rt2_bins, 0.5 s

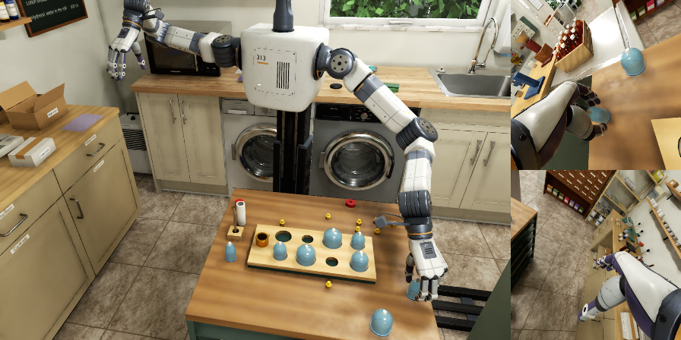R 378 -420 433, 0 0 -100, 100 0 0, 96, tips 15 -12 123, 21 106 124, 4 106 125, -13 107 122, -28 104 102. L 562 580 34, 0 0 -100, -81 -58 0, 41, tips 15 -19 125, 23 -76 126, 7 -76 125, -10 -40 66, -21 -39 60. Base. Camera 1286 469 818, -75 -36 -55, -42 91 -2

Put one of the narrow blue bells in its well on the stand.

0 128 128 128 128 128 128 0 128 128 128 128 128 128 128 128 128 128 128 128 128 128 128 128 129 127 128 128 128 220 129 114 126 127 138 127 127 138 126 128 128 126 128 128 126 128 128 128
